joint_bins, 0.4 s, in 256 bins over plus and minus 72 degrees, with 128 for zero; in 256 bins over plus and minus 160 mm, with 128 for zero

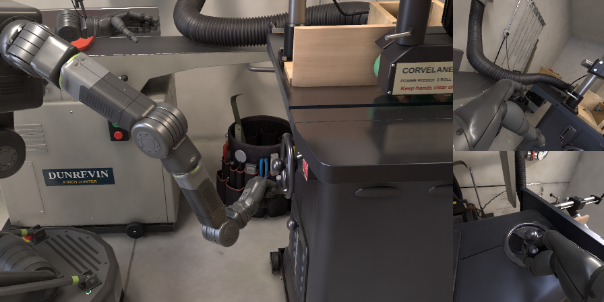R joints 52 59 -122 49 -77 -83 157, 484 -592 593, 87 -34 -36, 49 50 71, 0, tips 23 50 119, 16 57 126, 7 40 63, -10 38 59, -21 38 54. L joints 43 13 -44 133 -2 -68 100, 484 -63 944, 38 -87 -32, -92 -32 -22, 96, tips 15 12 123, 21 -106 124, 4 -106 125, -13 -107 122, -28 -104 102. Torso joints 156. Camera -402 -1277 1368, 62 61 -50, 70 -72 -2

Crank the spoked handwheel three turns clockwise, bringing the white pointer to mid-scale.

126 115 131 117 131 133 126 0 128 128 128 129 127 128 128 129 129 128 128 128 128 128 128 128 128 128 128 128 128 128 255 128 128 128 128 128 128 128 128 128 128 128 128 128 128 128 128
